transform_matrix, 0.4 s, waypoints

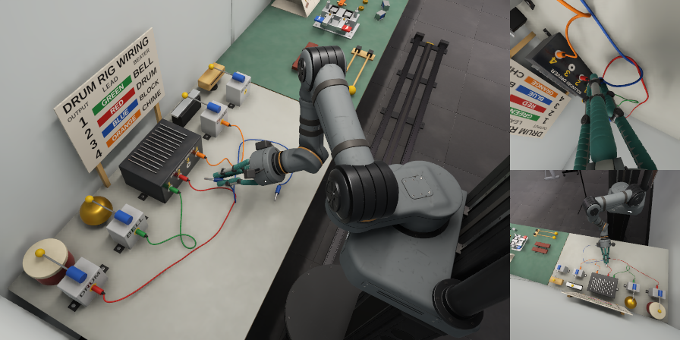R 541 3 72, 76 24 -60, -57 -18 -80, 17. Base. Camera 223 520 980, 22 -53 -82, -89 -46 7
matrix: 0.305 -0.568 0.764 0.541 -0.952 -0.183 0.244 0.003 0.001 -0.802 -0.597 0.072; gripper: 0.017
base: 0.000 0.000 0.000

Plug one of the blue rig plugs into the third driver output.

matrix: -0.051 -0.592 0.805 0.571 -0.999 0.029 -0.042 -0.006 0.001 -0.806 -0.592 0.064; gripper: 0.000
